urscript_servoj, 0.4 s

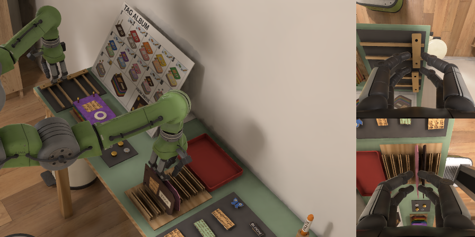R joints 5 -6 65 40 138 123 -52, 531 -240 124, 0 0 -100, -100 -7 0, 7, tips 19 -12 146, 18 12 146, -18 12 146, -18 -12 146. L joints 28 2 21 76 42 -123 -72, 442 394 38, 0 0 -100, -7 100 0, 21, tips 18 19 146, 18 -18 146, -18 -18 146, -18 18 146. Torso joints 787. Base. Camera -11 -1001 1239, 43 58 -70, 84 -53 8
servoj([0.0954, -0.1104, 1.1406, 0.6961, 2.4011, 2.1396, -0.9061]) # right
rq_move(240) # right
set_thumb([0.019, -0.012, 0.146]) # right
set_index([0.018, 0.012, 0.146]) # right
set_middle([-0.018, 0.012, 0.146]) # right
set_ring([-0.018, -0.012, 0.146]) # right
servoj([0.4970, 0.0268, 0.3726, 1.3261, 0.7382, -2.1385, -1.2598]) # left
rq_move(213) # left
set_thumb([0.018, 0.019, 0.146]) # left
set_index([0.018, -0.018, 0.146]) # left
set_middle([-0.018, -0.018, 0.146]) # left
set_ring([-0.018, 0.018, 0.146]) # left
set_torso([0.787])
set_base([0.000, 0.000, 0.0000])

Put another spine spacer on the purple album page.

servoj([0.0952, -0.1262, 1.1167, 0.7145, 2.4201, 2.1068, -0.8868]) # right
rq_move(241) # right
set_index([0.018, 0.011, 0.146]) # right
servoj([0.4995, 0.0384, 0.3552, 1.3101, 0.7192, -2.1063, -1.2679]) # left
rq_move(206) # left
set_thumb([0.018, 0.021, 0.146]) # left
set_index([0.018, -0.020, 0.146]) # left
set_middle([-0.018, -0.021, 0.147]) # left
set_ring([-0.018, 0.021, 0.146]) # left
set_base([0.000, 0.000, -0.0002])
